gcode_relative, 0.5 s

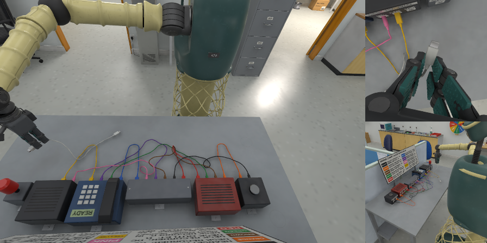R 649 -762 1012, -1 1 -100, -47 -88 0, 15. Base. Camera 1024 -234 1593, -64 7 -77, 3 100 6

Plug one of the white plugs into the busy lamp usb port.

G91 G1 X19.5 Y-33.4 Z-61.8 A-0.2 B0.0 C10.5 S0.3
